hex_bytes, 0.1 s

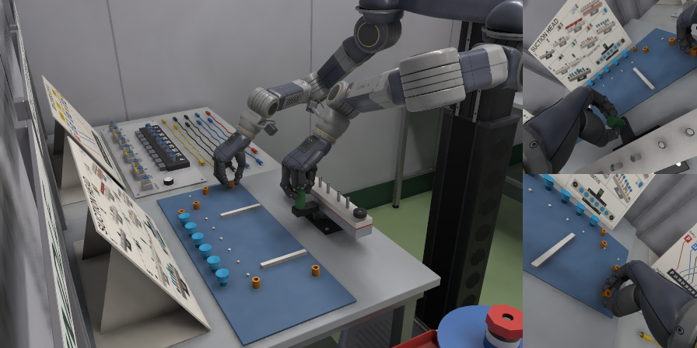R -105 606 1175, 0 100 0, -90 0 -44, 7, tips 15 34 124, 23 57 125, 6 55 125, -10 43 55, -22 42 51. L 70 536 981, 0 100 0, 90 0 44, 20, tips 15 -25 124, 24 -59 126, 7 -62 125, -10 -40 66, -21 -39 60. Base. Camera 625, -2 45 90, 100 3 0

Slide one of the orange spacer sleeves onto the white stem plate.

800800800800800800FFF800800800800800800800800800800800800800800800800800800800800800F9B80D79C7D97F782F7F58008397EA8008007E68058027E1800800800
